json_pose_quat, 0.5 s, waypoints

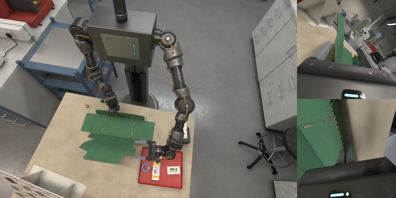R 376 -60 907, 16 1 -99, -99 -4 -16, 3. L 631 181 1045, 13 -99 -1, -83 -11 54, 90. Base. Camera 755 279 2036, -44 -8 -89, -19 98 0
{"right": {"position": [0.376, -0.060, 0.907], "rotation": [0.058, -0.720, 0.689, -0.056], "gripper": 0.003}, "left": {"position": [0.631, 0.181, 1.045], "rotation": [0.595, 0.643, -0.298, 0.378], "gripper": 0.090}, "base": [0.000, 0.000, 0.000]}

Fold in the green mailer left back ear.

{"right": {"position": [0.382, -0.061, 0.908], "rotation": [0.006, -0.721, 0.692, -0.008], "gripper": 0.000}, "left": {"position": [0.638, 0.193, 1.056], "rotation": [0.578, 0.663, -0.327, 0.345]}}
